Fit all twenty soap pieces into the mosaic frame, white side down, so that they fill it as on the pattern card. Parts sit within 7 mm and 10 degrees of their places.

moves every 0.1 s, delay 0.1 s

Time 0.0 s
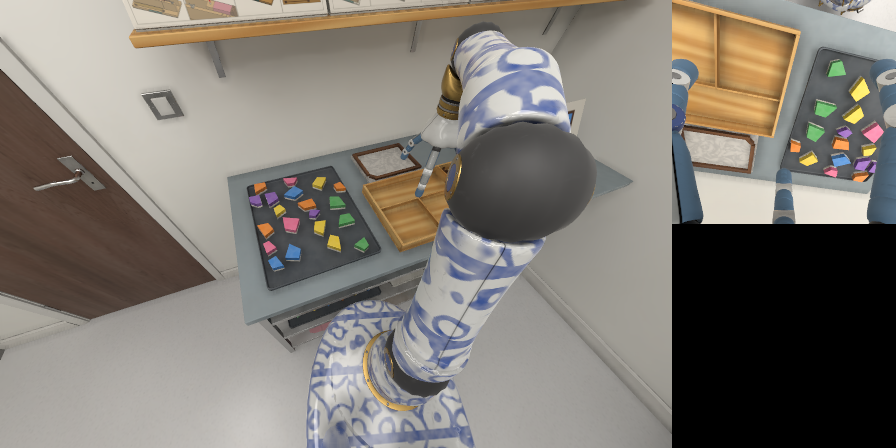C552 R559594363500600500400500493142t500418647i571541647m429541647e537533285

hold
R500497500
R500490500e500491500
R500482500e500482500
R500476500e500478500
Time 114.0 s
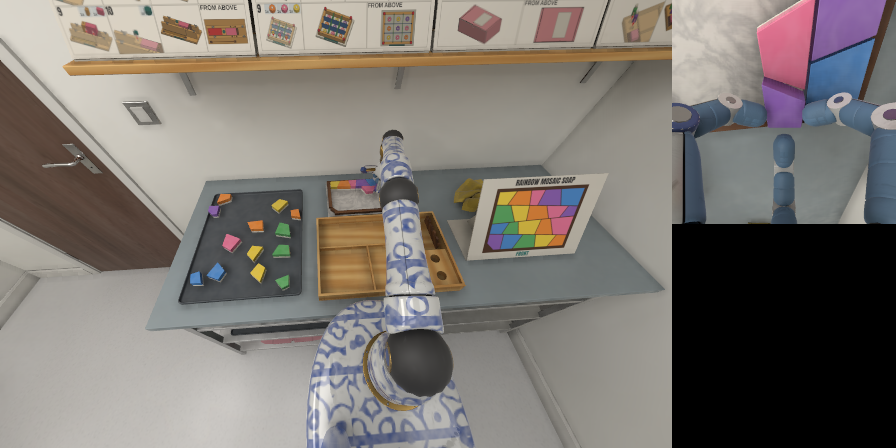C552 R551675435502599513544487589025t500476633i522513633m488507628e539601346

R501505501
hold
hold
R500500500
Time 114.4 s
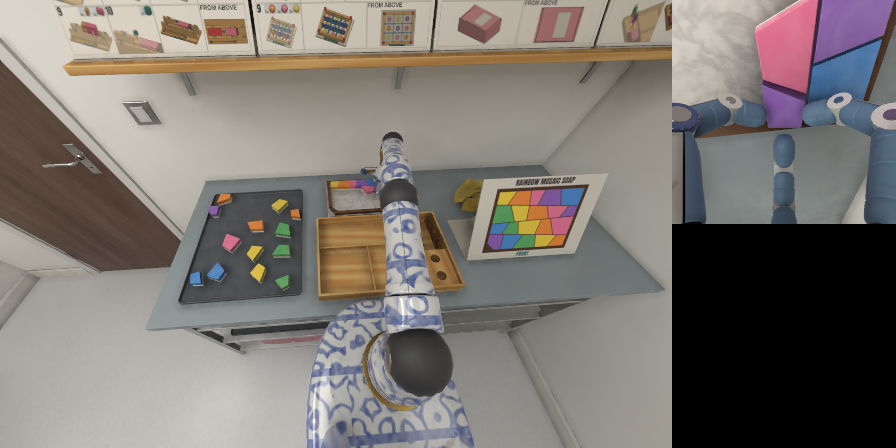C552 R551676435502599513544487589025t500476633i522513633m488507628e540602347

hold
Rt500506496i493493495
Rt500502499i497497499
Rt500499500i501500500
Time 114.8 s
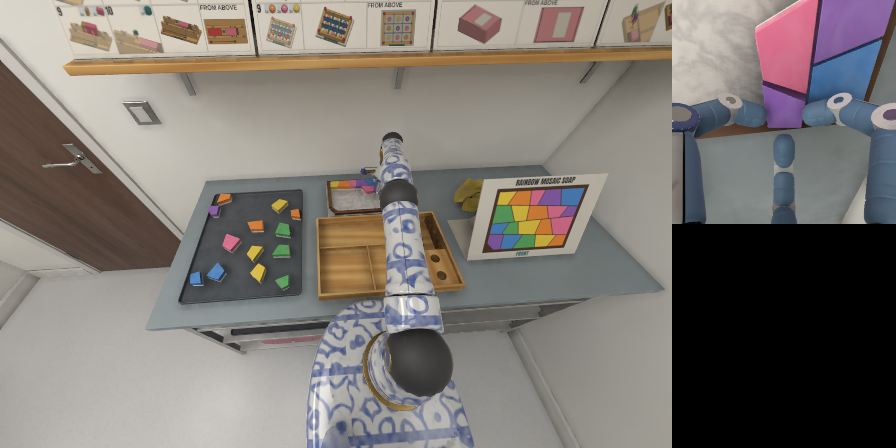C552 R551676435502599513544487589025t500476633i521513633m488507628e540603347

Rt500498500i502500500m499501500
Rt500497500i502501500m498501500
Rt500496500i504502500m494503501
Rm490505503
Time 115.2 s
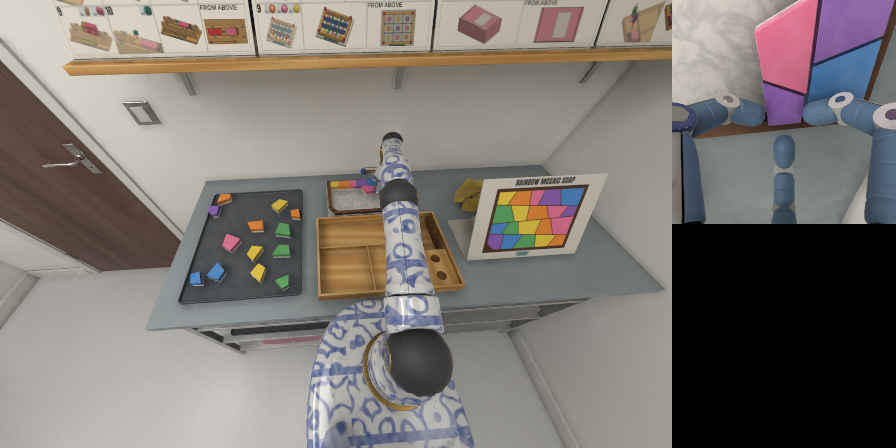C552 R551676435502599514544487589029t500474633i523513633m487508628e540602347

Ri501501500m491505504
Ri500500499m493504503
Rm496503502
hold
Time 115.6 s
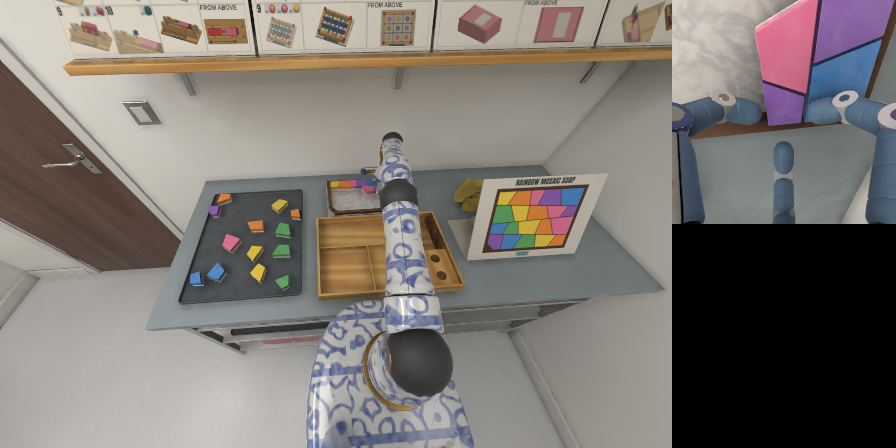C552 R551676435502599514544487589039t500471633i525514633m477513631e540602347

R500498500
R500496500
R499491499
R497486498
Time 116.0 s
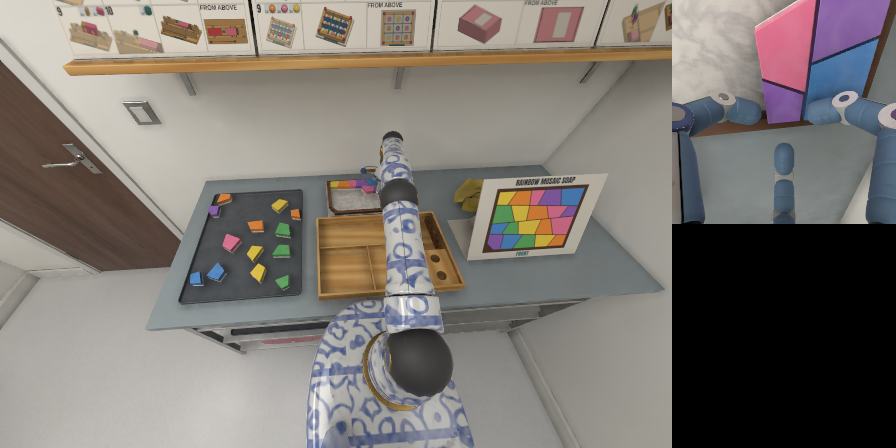C552 R551675435502599514544487589040t500471633i525514632m476514632e540602347

R488486494
R478489490499500500500
R464492485498500500500
R452494481498500500500e465472489
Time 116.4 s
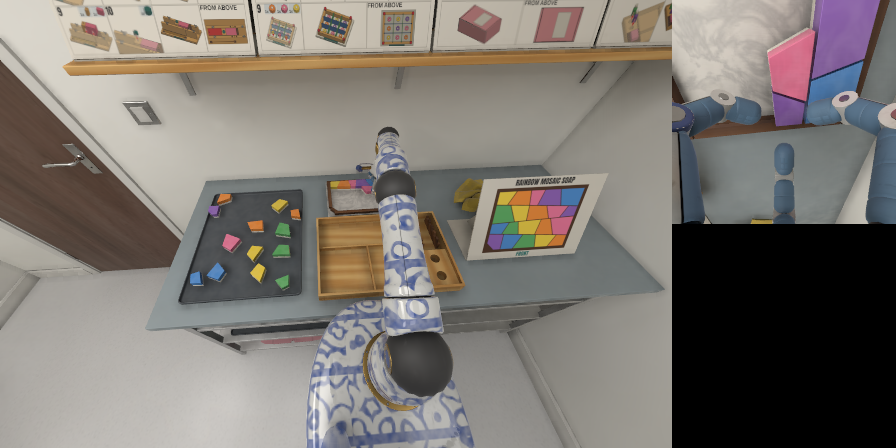C552 R544670432502599513544487589040t500471633i525514632m476514632e535594345

R445496477498500500500
R442498474497500500500
R441499472497500501500
R440499472497500501500
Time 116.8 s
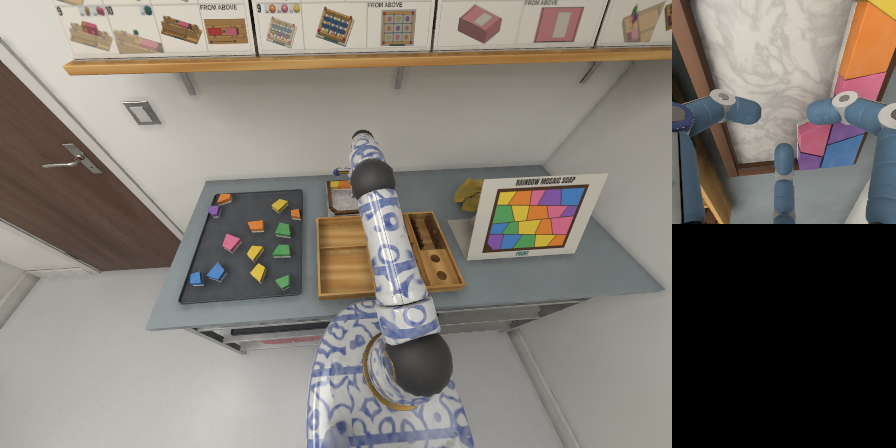C552 R521669422502599510544490589040t500471633i525514632m476514632e520582339

R440500473497500500500
R440502474497500500500
R440502474497500501500
R440501473497500501500
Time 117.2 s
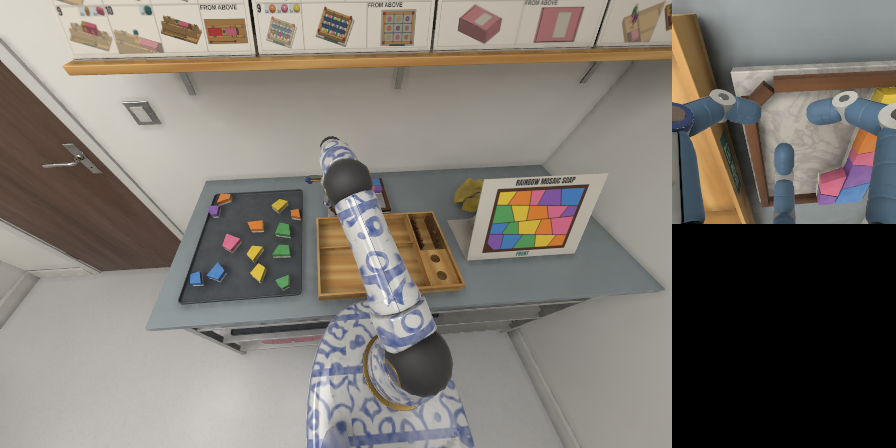C552 R495669410502600507544493590040t500471633i525514632m476514632e507576332

R442501473
R442501473498500501500
R441501473497500501500
R441502474
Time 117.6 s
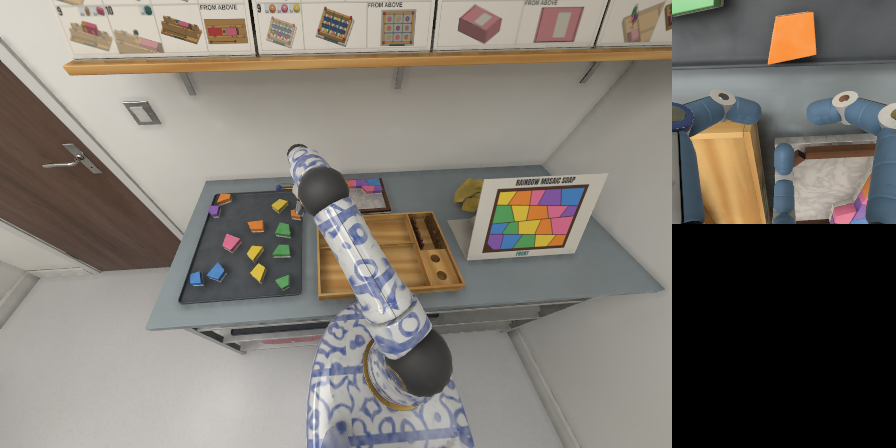C552 R469670398501600504544496590040t500471633i525514632m476514632e495576325

R446504477498500500500
R454505480498500501500
R467505486498499501500
R477505490
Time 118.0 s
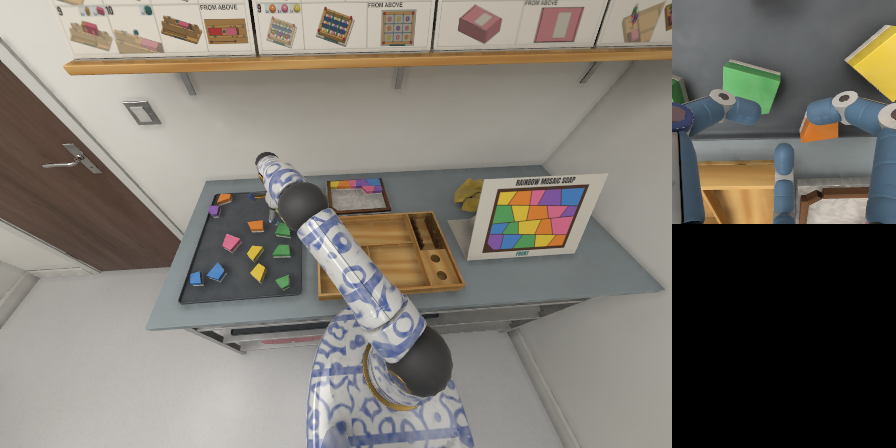C552 R448672389501600501544499590040t500471633i525514632m476514632e485581321

R488503495
R496501498
hold
hold
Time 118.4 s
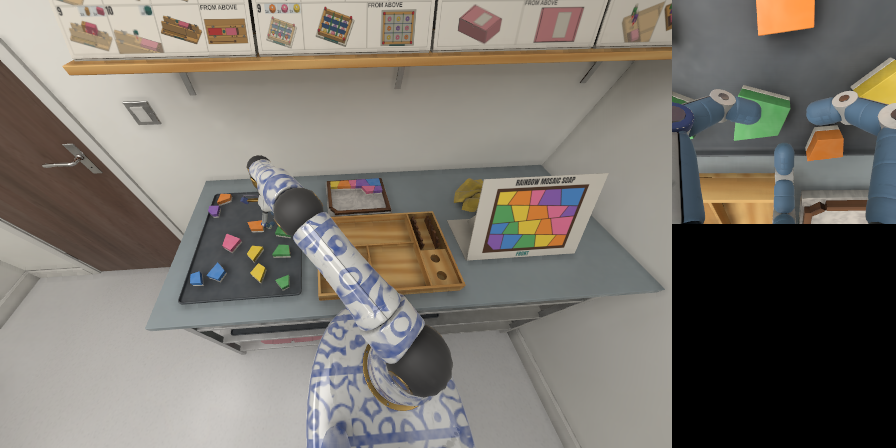C552 R443673387500600500543500590040t500471633i525514632m476514632e483584320

hold
hold
B500505500
R500500500 B500516500
B500527500
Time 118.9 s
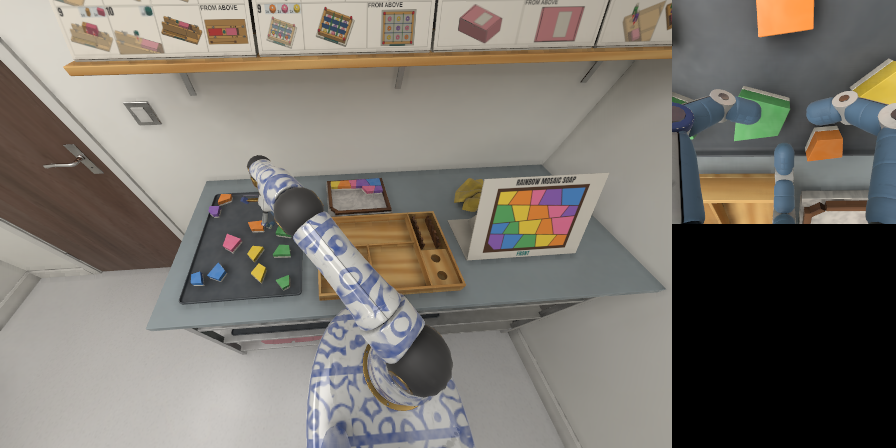C552 R443672387500600500543500590040t500471633i525514632m476514632e483584320

B500533500
B500533501
B500528501
B500519500
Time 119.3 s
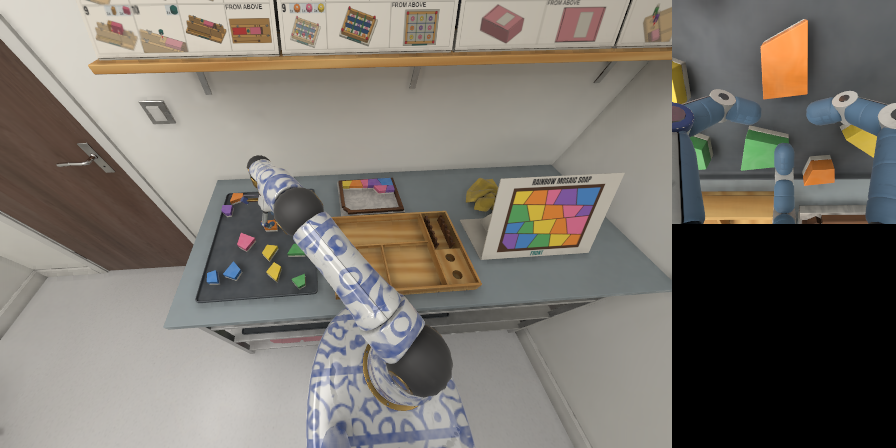C552 R443673387500600500543500590040t500471633i525514632m476514632e485584321

hold
hold
hold
hold
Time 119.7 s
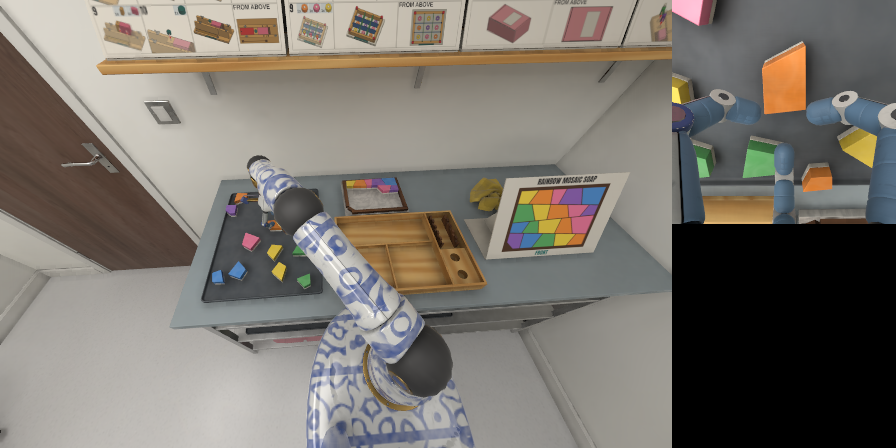C552 R443673387500600500543500590040t500471633i525514632m476514632e482584320

hold
hold
hold
hold
R500503500t500497499i503502500m496502500
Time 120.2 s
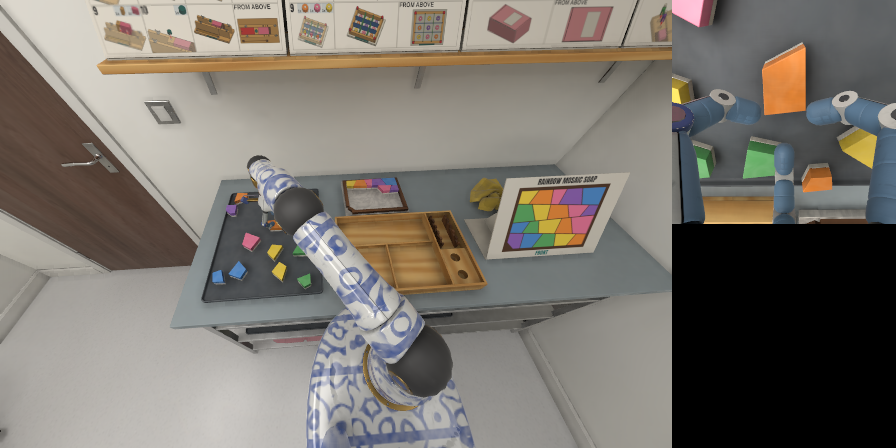C552 R443673387500600500543500590040t500471633i525514632m476514632e483584320

R500507501t500493504i507504506m492504506
R500510501
R500511501500501500500
R500513500
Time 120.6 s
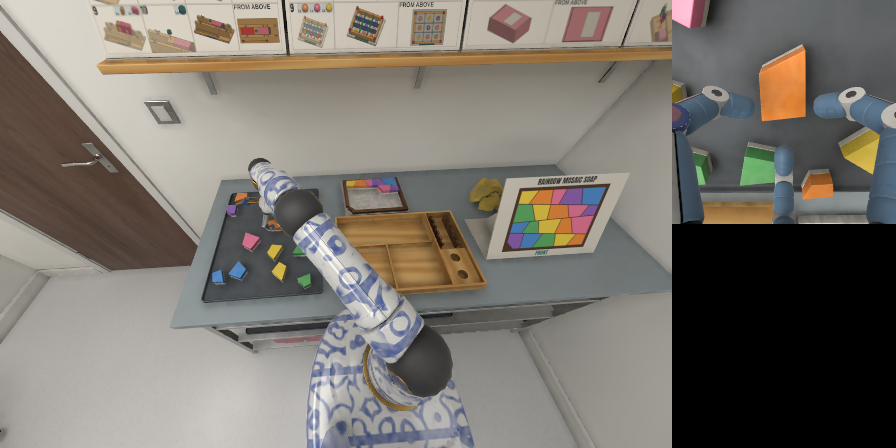C552 R443676387500600500544500590055t500465636i531518638m469518637e483586321

R500514500
R500509500
hold
R500500500t500499501
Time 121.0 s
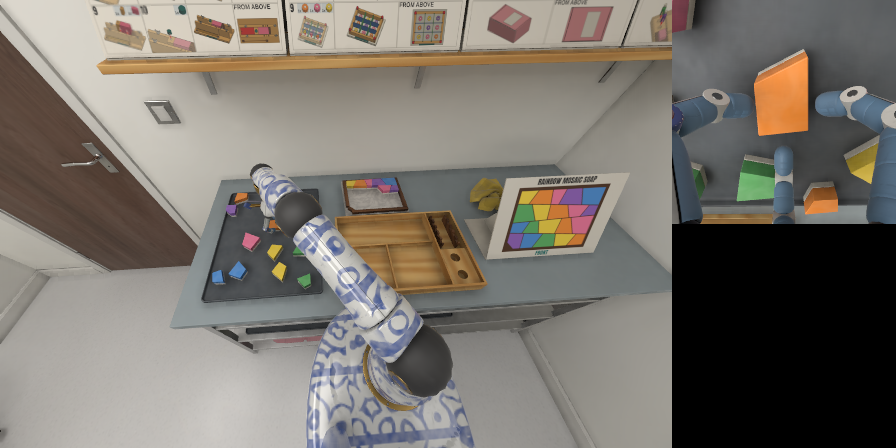C552 R443681387500600500544500590056t500465637i532518638m468518638e482589322

hold
Rt500499501
hold
hold
R499499500
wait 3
Rt500504496i495497494m505497494
Rt500511494i491495494m510495494
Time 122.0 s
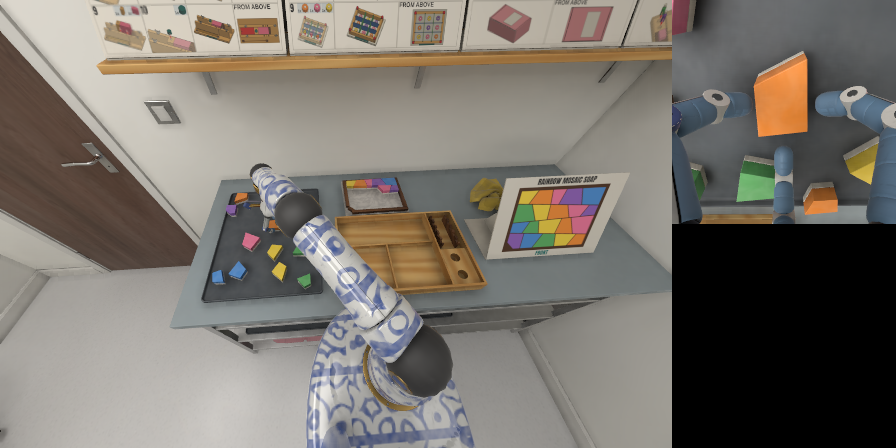C552 R443680387500600500544500590057t500463638i532518638m468518638e482589322

Rt500508497i499500500m501500500
Rt500501500i499499501m501499501
Rt500498501i498498500m501499500
Ri495497497m503498498
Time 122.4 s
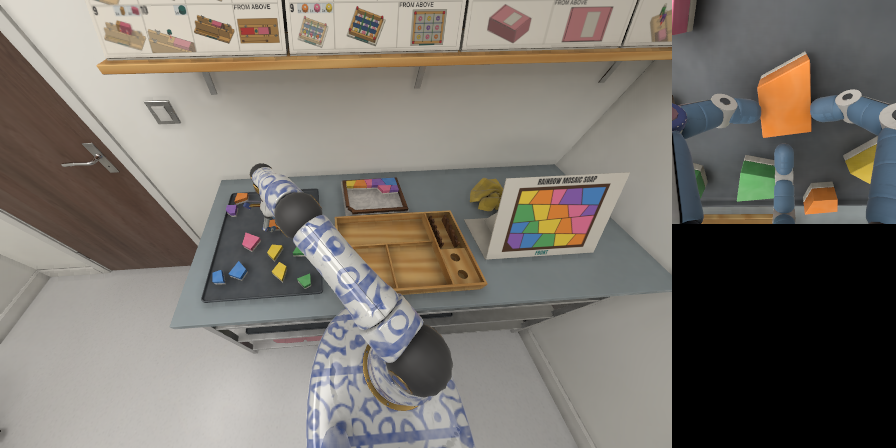C552 R443680387500600500544500590046t500471634i528517636m473516635e482589322

Rt500502499m504498498
Rt500507495i494496495m506496495
Rt500508495m506497495
Ri495495496m505497496
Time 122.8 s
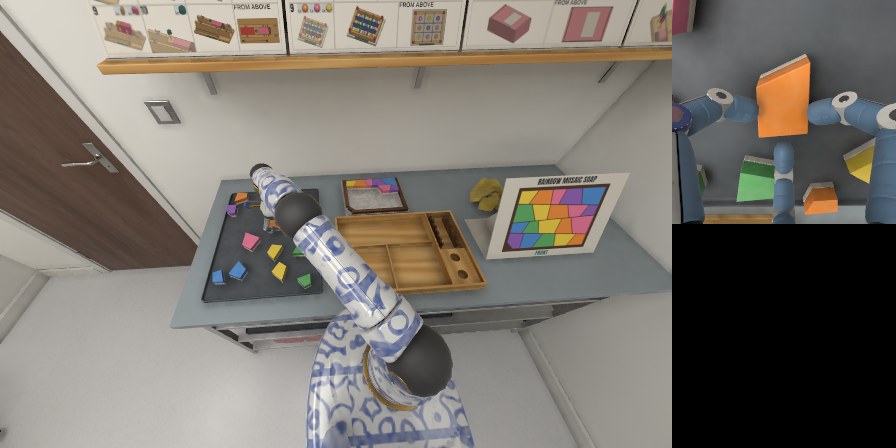C552 R443680387500600500544500590041t500470634i524515633m477513632e482589322

Rt500509497i493491496m505497498
R500497499t500509497i492490495m504498499
R501491499
R501483499
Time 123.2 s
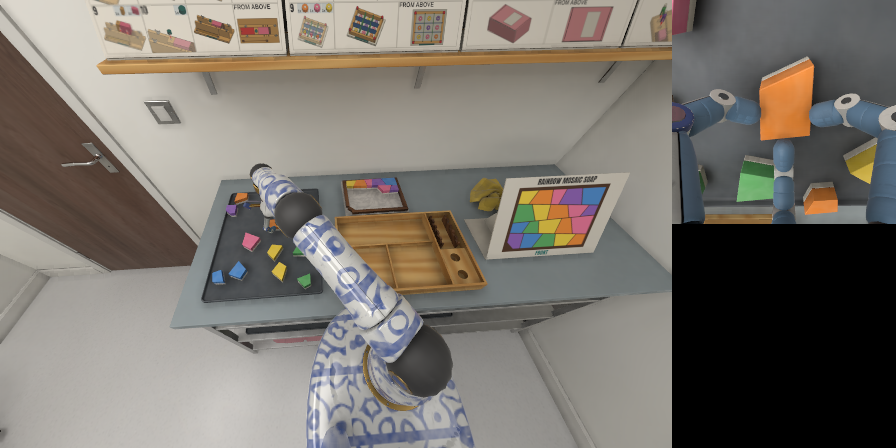C552 R443680387500600500544500590036t500471633i524517633m483510629e482589322

R500476499
R503474501500497500500
R509477504500492500500i492488495m503499499
R518483508500484500500
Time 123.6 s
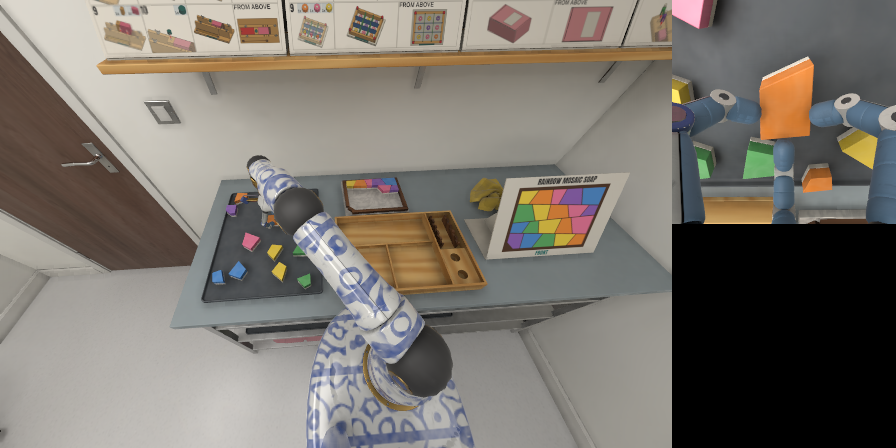C552 R443671387500600500543500590036t500471634i524517633m483510629e483584321

R527490513501475500500
R536494518501466500500
R544495521501459499500
R549496522501455499500
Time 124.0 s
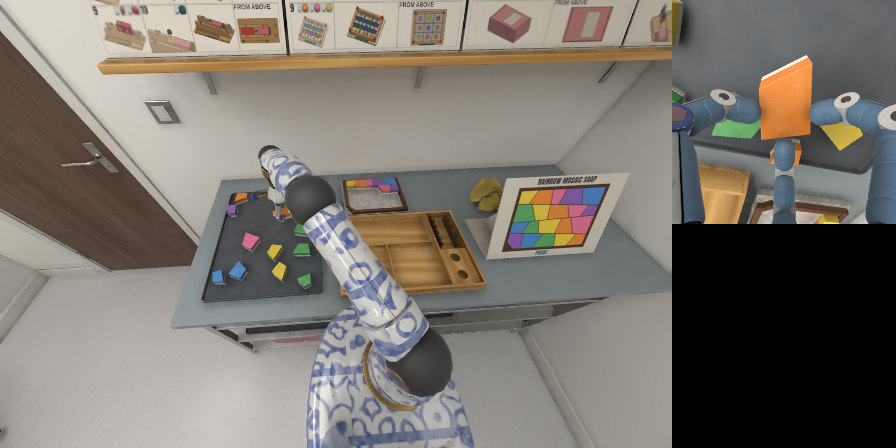C552 R454666393500600502508499600035t500471634i525517634m484510629e490578323

R551498523502453499500
R551499524502452499500
R550500524502452498500i492488495m503498498
R550501524502452498500
